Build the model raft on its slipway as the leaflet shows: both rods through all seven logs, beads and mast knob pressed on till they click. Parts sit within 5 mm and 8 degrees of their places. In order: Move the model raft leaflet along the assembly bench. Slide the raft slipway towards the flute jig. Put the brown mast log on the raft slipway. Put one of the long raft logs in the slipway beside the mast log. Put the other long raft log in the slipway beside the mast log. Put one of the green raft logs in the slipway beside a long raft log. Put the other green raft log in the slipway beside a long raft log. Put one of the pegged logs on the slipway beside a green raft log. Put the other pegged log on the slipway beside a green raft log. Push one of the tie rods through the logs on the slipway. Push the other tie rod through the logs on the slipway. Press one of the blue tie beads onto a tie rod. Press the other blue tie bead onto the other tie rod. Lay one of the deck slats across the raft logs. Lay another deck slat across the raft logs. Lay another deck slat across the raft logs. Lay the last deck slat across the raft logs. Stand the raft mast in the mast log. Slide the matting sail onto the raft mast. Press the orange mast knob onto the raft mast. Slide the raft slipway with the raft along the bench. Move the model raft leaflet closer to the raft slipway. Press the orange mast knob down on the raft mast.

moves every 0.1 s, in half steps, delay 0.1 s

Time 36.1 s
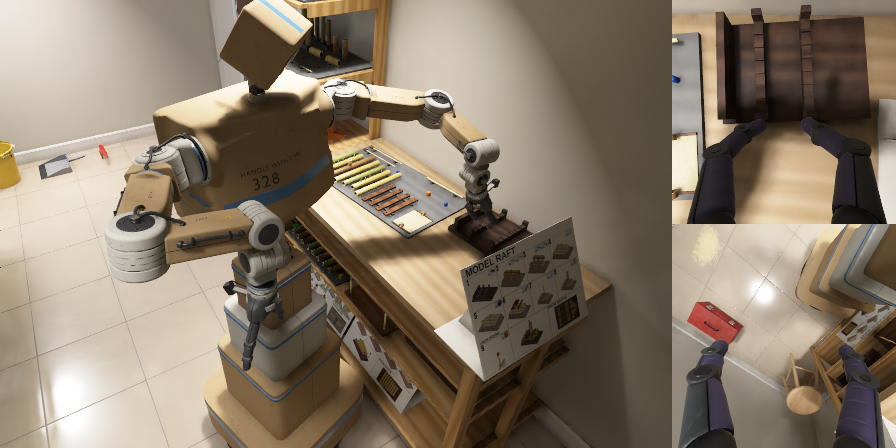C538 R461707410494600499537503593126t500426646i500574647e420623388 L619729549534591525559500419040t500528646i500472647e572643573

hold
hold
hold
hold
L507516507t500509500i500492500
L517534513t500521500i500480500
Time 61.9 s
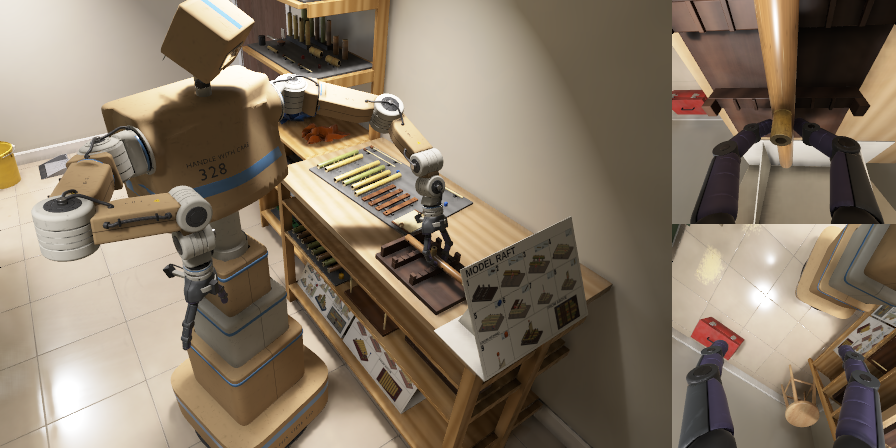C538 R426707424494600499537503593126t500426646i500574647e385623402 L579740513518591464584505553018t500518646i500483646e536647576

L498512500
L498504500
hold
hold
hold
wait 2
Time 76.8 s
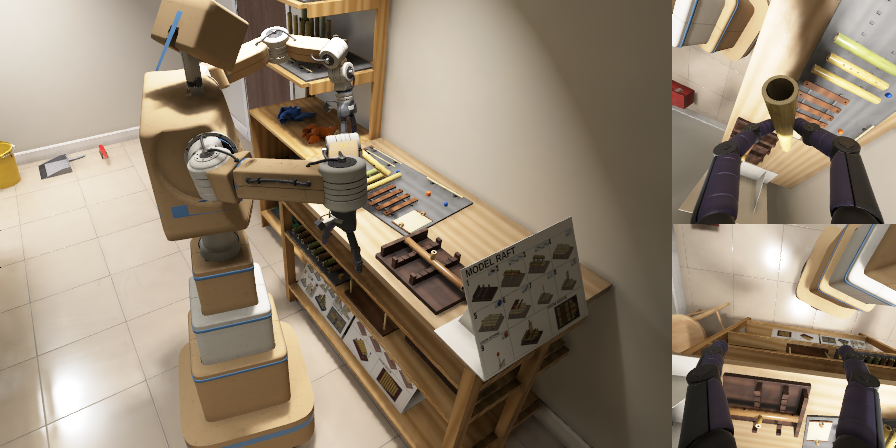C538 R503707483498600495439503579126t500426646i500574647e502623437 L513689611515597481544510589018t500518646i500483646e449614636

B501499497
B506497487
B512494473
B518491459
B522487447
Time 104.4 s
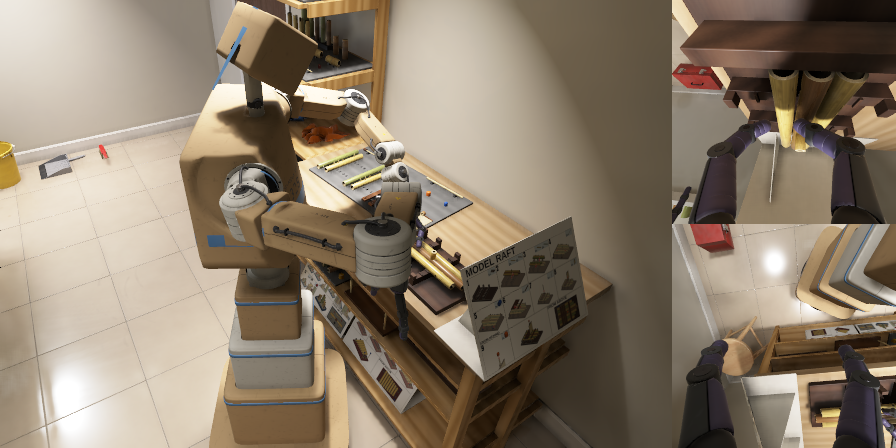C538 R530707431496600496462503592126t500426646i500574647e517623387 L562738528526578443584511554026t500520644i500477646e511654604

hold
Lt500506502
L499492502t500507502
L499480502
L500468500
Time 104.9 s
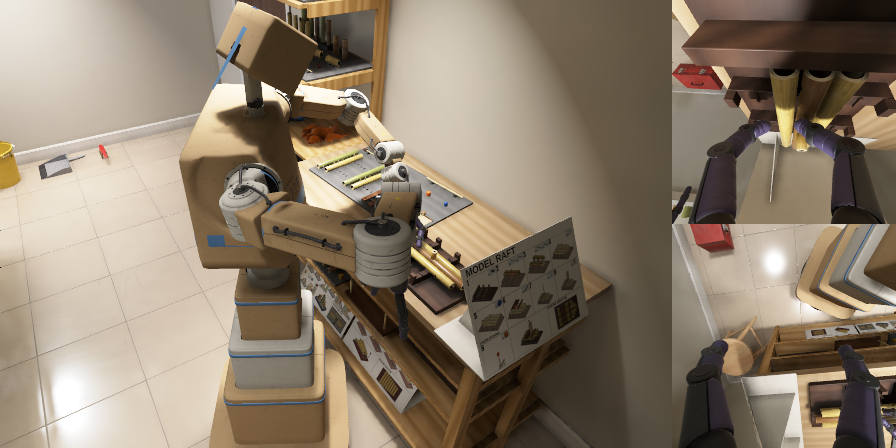C538 R530707431496600496462503592126t500426646i500574647e517623387 L562737528526578443584511554028t500521645i500477646e511654605

L498458499t500501500
L497452508501498498500t500498500
L499446526501492498500t500497500
L501458554503486502500
L507480585505478503500
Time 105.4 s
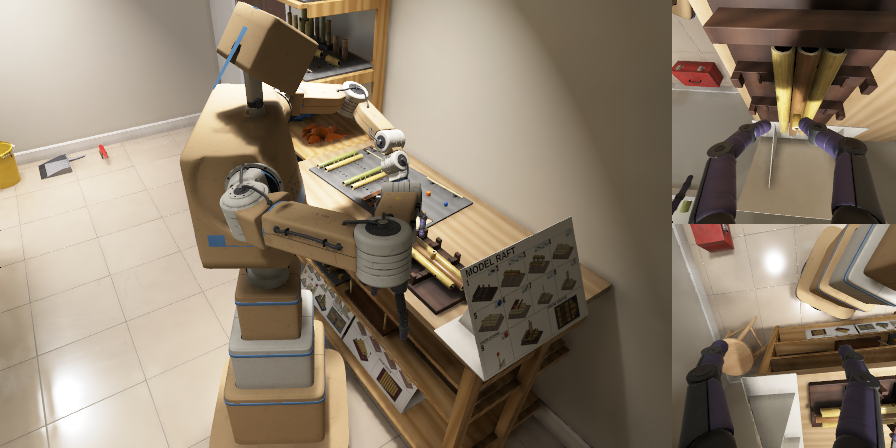C538 R530707431496600496462503592126t500426646i500574647e517623387 L562727531529578445582510556031t500525646i500477646e510648609

L508496605508470503500
L506502611509468504500e466486539
L506502611508468503500e465484537
L503502609509470501500
L497502610508468503500
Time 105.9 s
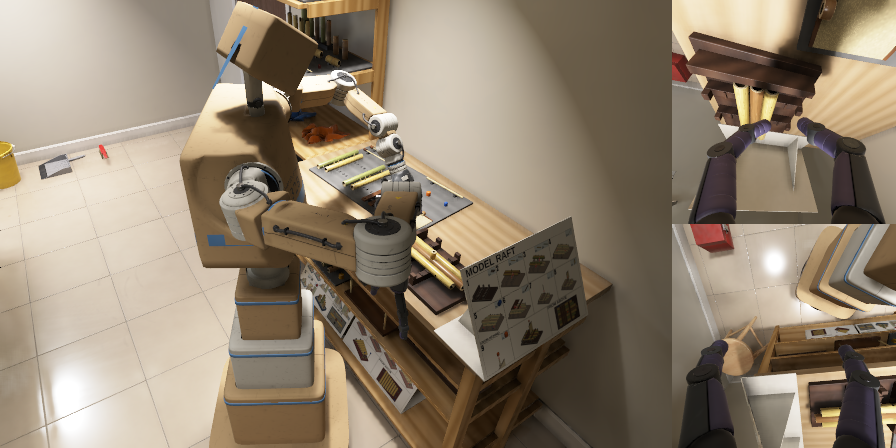C538 R530707431496600496462503592126t500426646i500574647e517623387 L565725558539582459564508576030t500524646i500477646e500644621

L489500611508466503500
L480498610506464502500
L476498609504464501500
L471498606503464502500
L467498604503464502500
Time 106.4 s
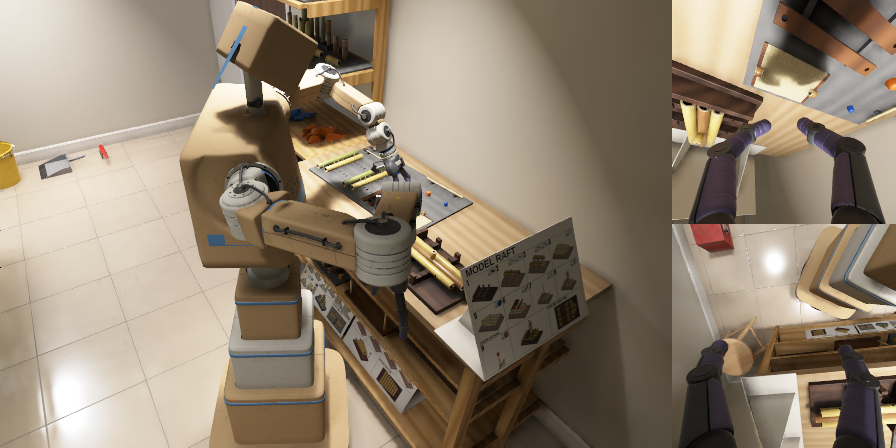C538 R530707431496600496462503592126t500426646i500574647e517623387 L563726589548585477537504593030t500524646i500477646e486642631

L462498605503462502500
L455500600503462502500
L445500598501460503500
L439502592499458502500
L433504587499458502500
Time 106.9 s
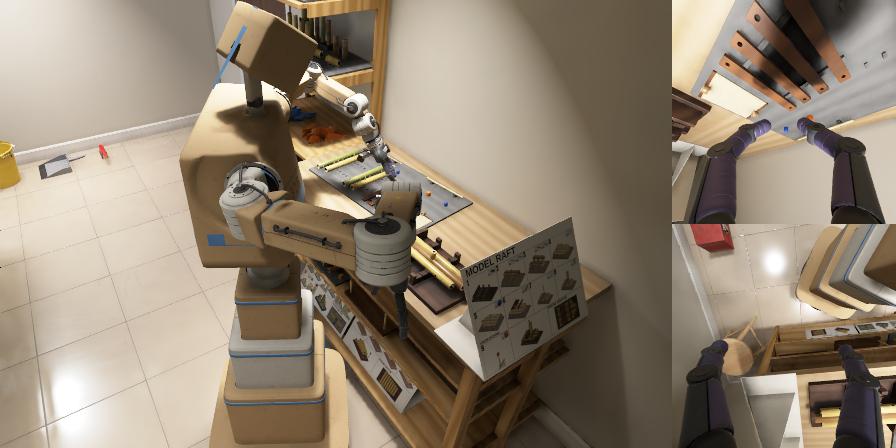C538 R530707432496600496462503592126t500426646i500574647e517623387 L552726617551586496503503600030t500524646i500477646e470640638

L431504583497458501500
L421508579497456501500
L414512569494454501500
L412514561493456500500
L419514551493460500500e451492498
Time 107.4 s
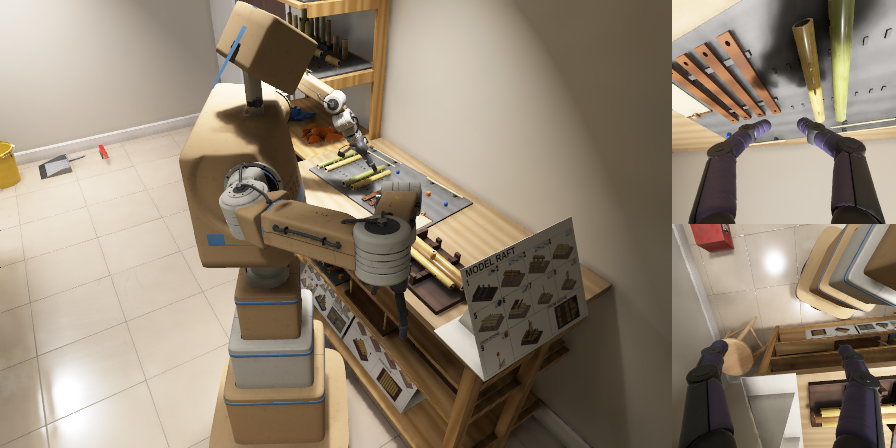C538 R530707432496600496462503592126t500426646i500574647e517623387 L532729640548587513463506593030t500524646i500477646e454636641

L427512542494464501500e456494497
L449506528497474501500
L469502517498484499500
L484502506
hold
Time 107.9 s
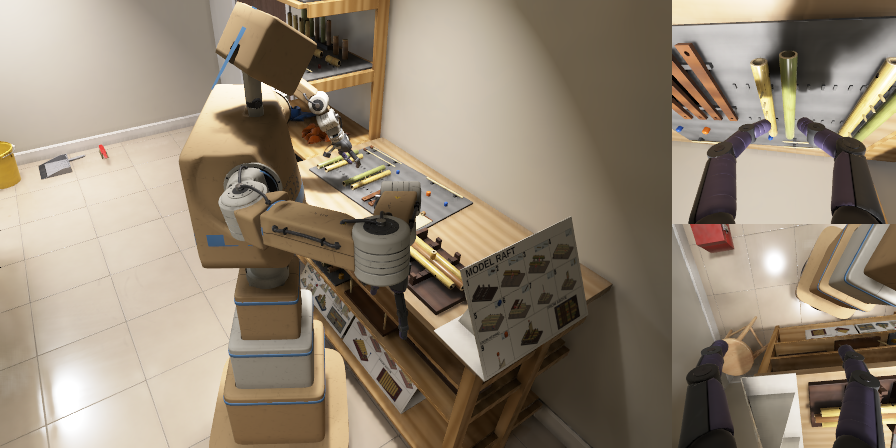C538 R530707432496600496462503592126t500426646i500574647e517623387 L517732651543588522439511578030t500524646i500477646e444634640

hold
L499496497500500500500
L499508497t500496499i500504499
L501530498t500488496i500516495
L501548498t500494498i500507498
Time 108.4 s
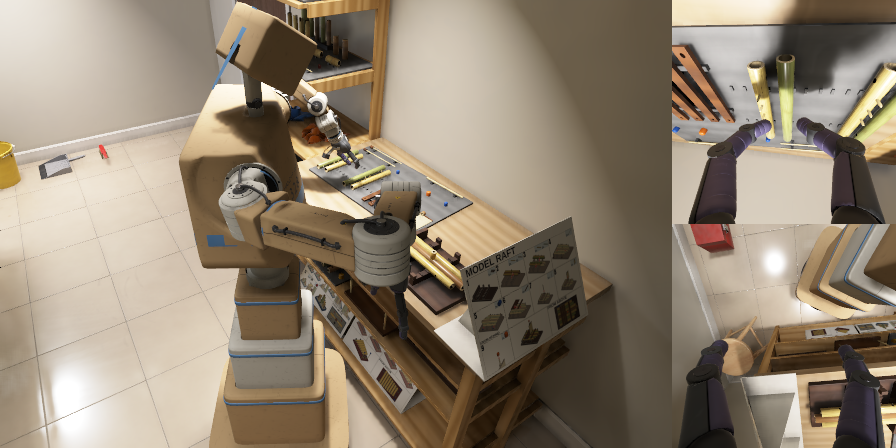C538 R530707432496600496462503592126t500426646i500574647e517623387 L516736651543588522438511578021t500519645i500481645e446635641

L499552497502500501500t500487496i500518494
L497546498t500506502i500493503
L497536498
L498530496t500509503
L497528498i500494502
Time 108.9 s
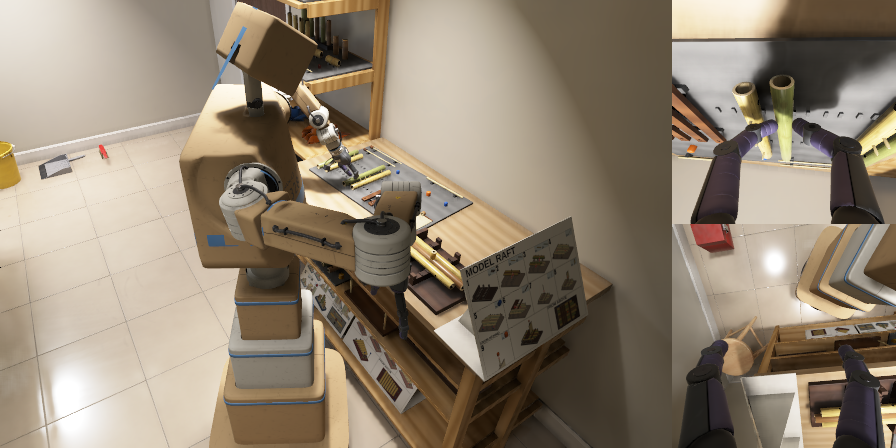C538 R530707432496600496462503592126t500426646i500574647e517623387 L517748651542588522438510578021t500520645i500482646e454640640

L498518499
L498508499
hold
hold
Li500499500
Lt500495500i500505500
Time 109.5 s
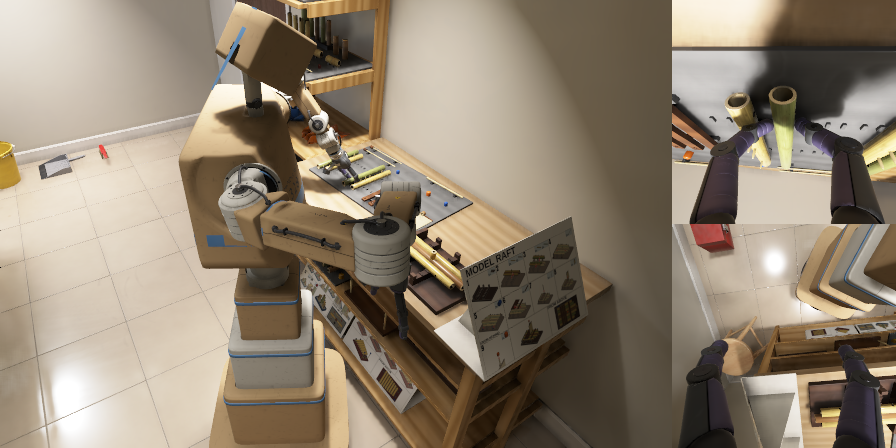C538 R530707432496600496462503592126t500426646i500574647e517623387 L517751651543588522438511578024t500521646i500480646e456641640

hold
hold
Lt500490496i500516493
Lt500479490i500532483
Lt500470483i500543472
hold
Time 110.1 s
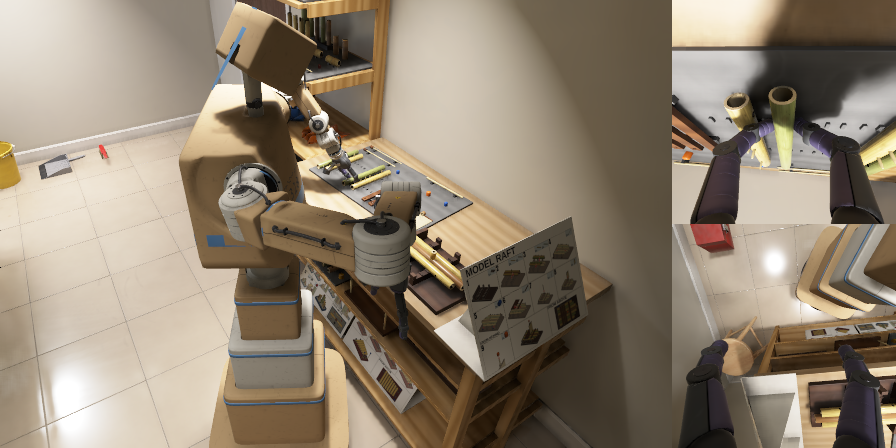C538 R530707432496600496462503592126t500426646i500574647e517623387 L517751651543588522438510578018t500517646i500483646e457641640

Lt500470483
L498490496t500471484
L498480496
L498464499t500473486i500540476
L497452501t500479490i500532483
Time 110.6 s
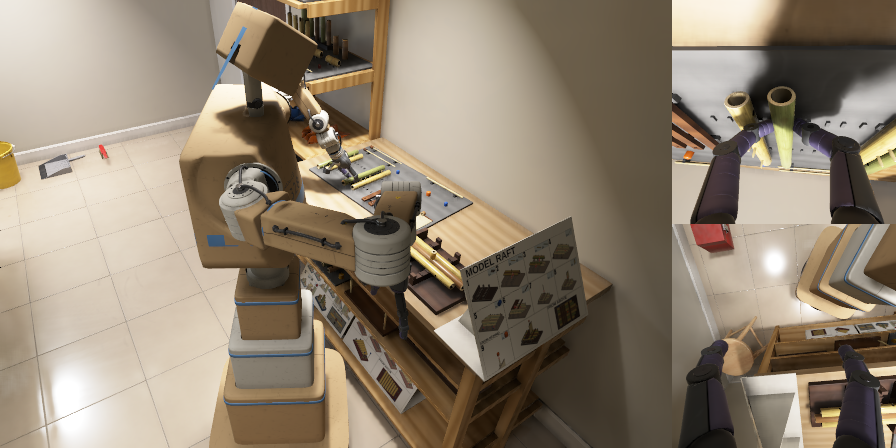C538 R530707432496600496462503592126t500426646i500574647e517623387 L516749651542588522438510578017t500517645i500483646e454639641

L498436499t500485494i500524489
L498418499t500487495i500521491
L498416499t500483493i500526488
L498430499t500480491i500530486
L498454499t500477489i500533482e475496497
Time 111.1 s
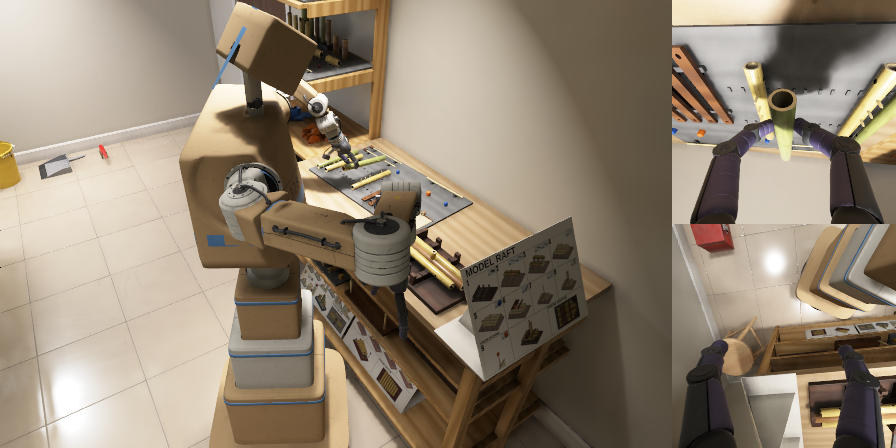C538 R530707432496600496462503592126t500426646i500574647e517623387 L516733651543588522438510578018t500518646i500483646e444634640

L498478499t500474487i500537479
Li500536480
Lt500481492i500528487
Lt500486495i500521492
hold
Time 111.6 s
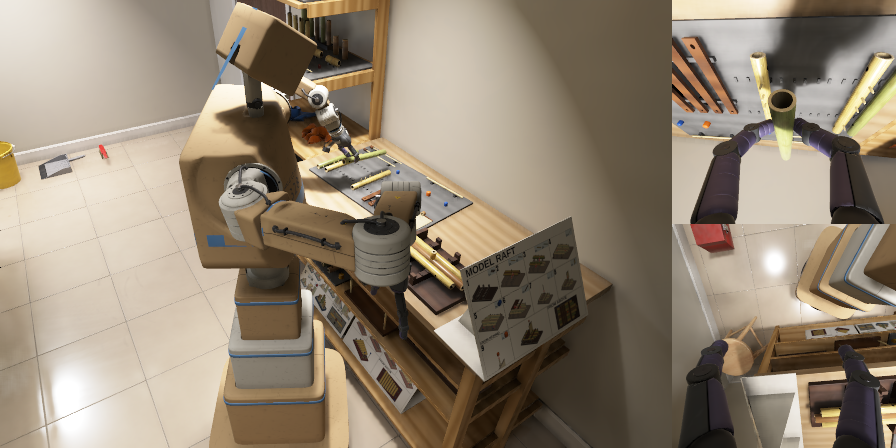C538 R530707432496600495462503592126t500426646i500574647e517623387 L516727651543588522438510578017t500517645i500483646e441633640

Li500521491
L499496494
hold
hold
hold
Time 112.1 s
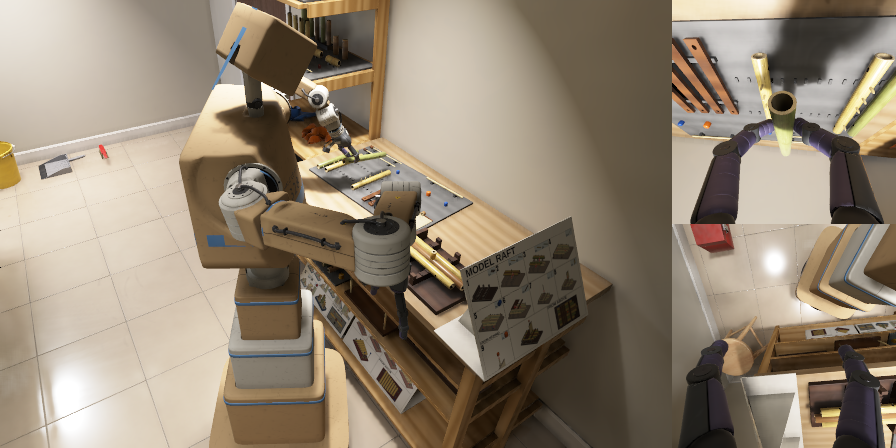C538 R530707432496600496462503592126t500426646i500574647e517623387 L517727651543588522438510578018t500517646i500483646e441633640

L516502484499510502500
L537506467498520503500
L557510452498528506500
L572514441497536508500
L580514429496542509500
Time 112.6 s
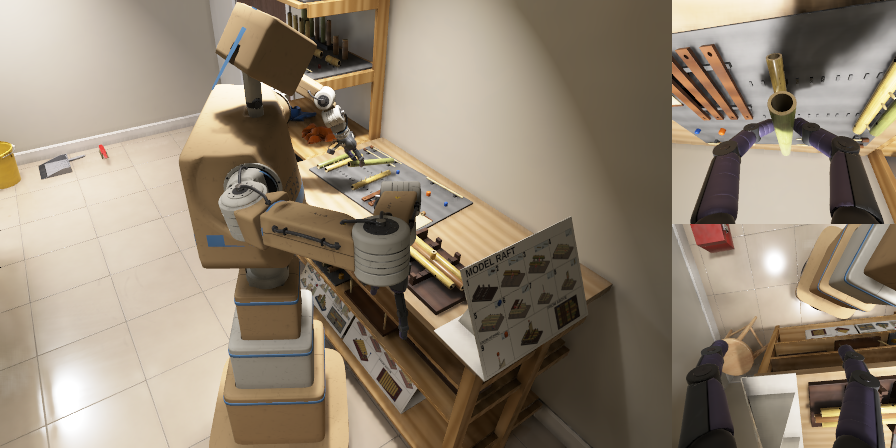C538 R530707432496600496462503592126t500426646i500574647e517623387 L524729645543589515449510585018t500518646i500483646e448635641

L583512421496546509500
L582506416497546508500e601512484
L578500415498544506500
L574496413498544506500t500484493i500524489
L569494407500544507500t500486494i500521491
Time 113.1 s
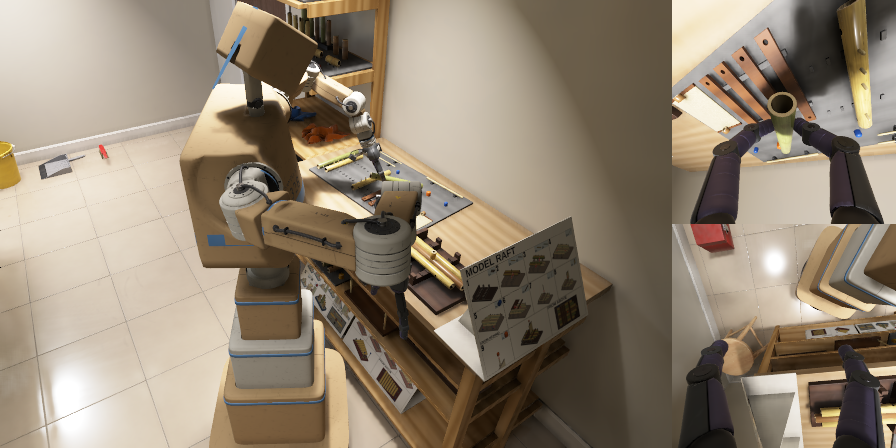C538 R530707432496600495462503592126t500426646i500574647e517623387 L548733621537593494491510599018t500517646i500483646e478640636

L566488404501544506500
L561486401499542504500
L555482399499542504500
L551478397502542504500
L546474394502542504500
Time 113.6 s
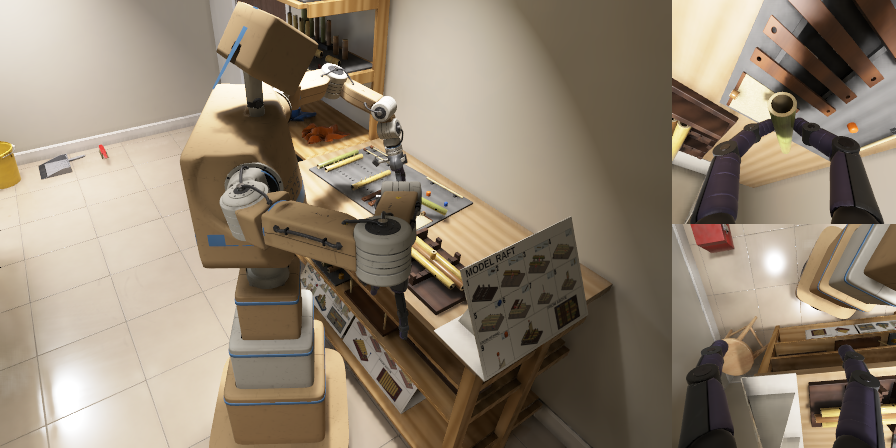C538 R530707432496600495462503592126t500426646i500574647e517623387 L565730594526595481530511595018t500517646i500483646e501640622

L540470392501540503500e575482423
L534468390502540501500
L528466393502540501500
L521464388502540501500
L515464389502538501500
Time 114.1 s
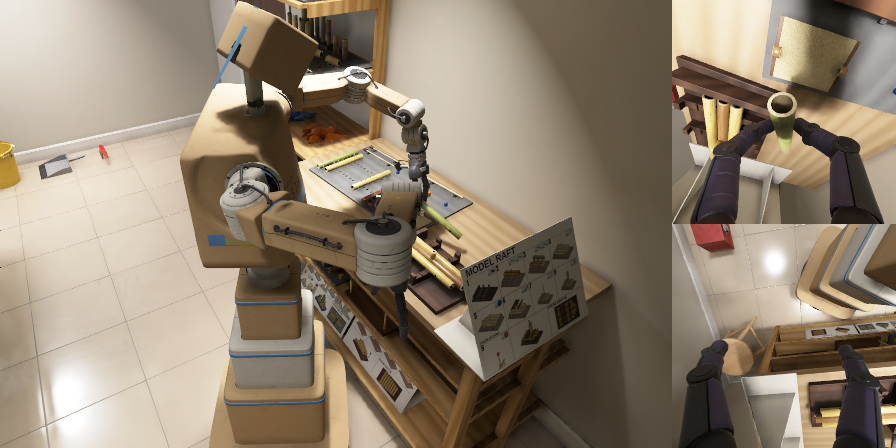C538 R530707431496600496462503592126t500426646i500574647e517623387 L574724568516595475560510579018t500517646i500483646e515636605

L510464393502536501500
L506468407503530499500
L503474429501522498500
L500480451500516500500
L498488474500510500500
